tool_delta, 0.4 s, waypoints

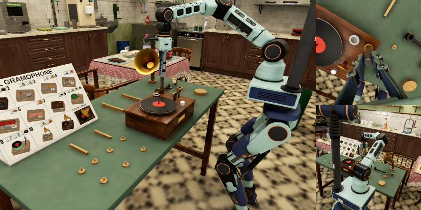R 33 317 1092, 0 100 1, -24 0 97, 19. Base. Camera 530, 1 42 91, 100 -3 0

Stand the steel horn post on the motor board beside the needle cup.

R501500503501501503492 B500500500
